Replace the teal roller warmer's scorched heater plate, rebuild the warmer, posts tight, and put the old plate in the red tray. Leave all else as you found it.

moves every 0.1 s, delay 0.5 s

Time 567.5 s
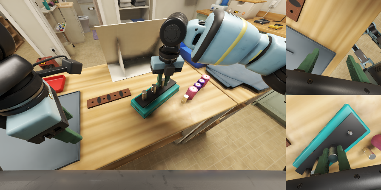C551 R522581327500600501600500503019e590535291 L453566271500600499566499424066e377516266 E500551

R502500500500554500500
R502500500500554500500
R502500500500554500500
R502500500500554500500e502495498
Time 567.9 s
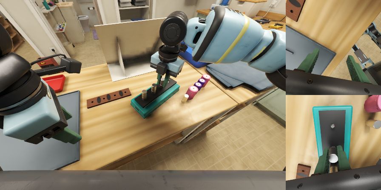C551 R522580326500600501572500431019e590533290 L453565270501600499566499424066e377515266 E500551

R502500500500554500500
R502500500500553500500
R502500499500553500500e502494498
R502500499500554500500
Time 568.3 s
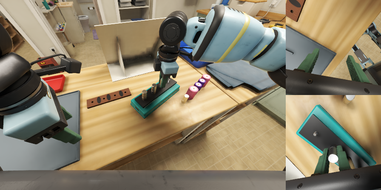C551 R523580326501600500501500400019e590532290 L453565270501600499566499424066e377515265 E500551

R502500499500554500500
R502500498500554500500e500494499
R502500498500554500500
R501499498500554500500
